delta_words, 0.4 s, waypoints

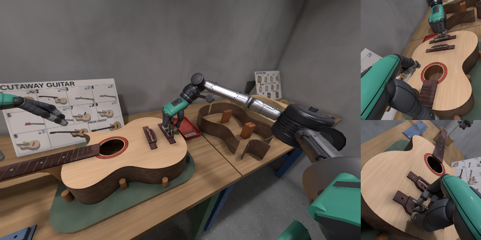R -18 310 410, -8 100 -4, -88 -9 -47, 8, tips 15 30 124, 15 64 126, 7 43 70, -10 41 62, -21 39 57. L -327 203 214, 27 96 7, -50 20 -84, 96, tips 15 12 123, 21 -106 124, 4 -106 125, -13 -107 122, -28 -104 102. Base. Camera 1304, 3 53 84, 100 -6 0

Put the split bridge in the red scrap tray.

R up 10 near 1 tipaway 1 open 1t500500500i501500500m500501504r500500503l500500502 L right 0 ccw 1 B500500500
